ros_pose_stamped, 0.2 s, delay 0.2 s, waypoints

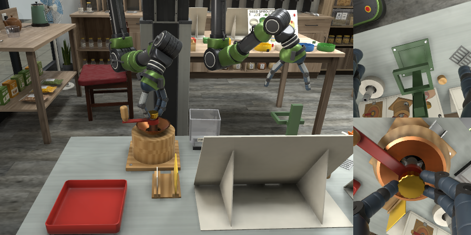R 458 -56 921, 0 0 -100, -68 73 0, 27, tips 0 -25 145, 12 19 146, -12 19 147. L 365 448 990, 0 0 -100, 36 93 0, 126, tips 0 75 145, 12 -74 147, -12 -74 147. Base. Camera 1419 -36 1356, -90 6 -43, 6 100 1
right_pose: {position: {x: 0.4582, y: -0.0562, z: 0.9210}, orientation: {x: 0.368, y: -0.930, z: 0.000, w: 0.003}}
right_gripper: {position: 0.0271}
right_thumb: {thumb_x: 0.0000, thumb_y: -0.0249, thumb_z: 0.1448}
right_index: {index_x: 0.0115, index_y: 0.0193, index_z: 0.1463}
right_middle: {middle_x: -0.0115, middle_y: 0.0193, middle_z: 0.1465}
left_pose: {position: {x: 0.3648, y: 0.4479, z: 0.9898}, orientation: {x: -0.181, y: -0.984, z: 0.000, w: 0.001}}
left_gripper: {position: 0.1261}
left_thumb: {thumb_x: 0.0000, thumb_y: 0.0752, thumb_z: 0.1454}
left_index: {index_x: 0.0115, index_y: -0.0741, index_z: 0.1465}
left_middle: {middle_x: -0.0115, middle_y: -0.0741, middle_z: 0.1465}
base: {forward: 0.0000, left: 0.0000, turn_left: 0.000}

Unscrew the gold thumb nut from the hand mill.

right_pose: {position: {x: 0.4575, y: -0.0565, z: 0.9214}, orientation: {x: 0.502, y: -0.865, z: 0.000, w: -0.001}}
right_gripper: {position: 0.0124}
right_thumb: {thumb_x: 0.0000, thumb_y: -0.0152, thumb_z: 0.1421}
right_index: {index_x: 0.0115, index_y: 0.0114, index_z: 0.1439}
right_middle: {middle_x: -0.0115, middle_y: 0.0103, middle_z: 0.1436}
left_pose: {position: {x: 0.3648, y: 0.4479, z: 0.9898}, orientation: {x: -0.181, y: -0.984, z: -0.001, w: 0.001}}
base: {forward: 0.0003, left: -0.0004, turn_left: 0.000}
